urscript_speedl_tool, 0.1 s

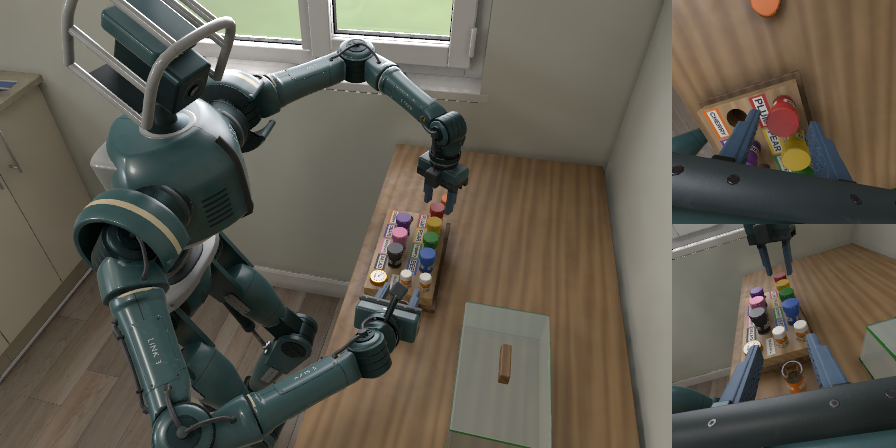R 85 814 694, 33 33 88, 94 1 -35, 48. L 202 849 1000, -2 100 2, 69 2 -72, 52. Base. Camera 1752, -3 67 74, 100 5 0

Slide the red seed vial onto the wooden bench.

speedl(in_tool([0.070, -0.004, 0.190, 0.00, 0.00, 0.00]), a=5) # right
rq_move(143) # right
speedl(in_tool([0.003, 0.005, 0.020, -0.01, 0.01, 0.03]), a=5) # left
rq_move(228) # left
set_base([0.000, 0.000, 0.00])
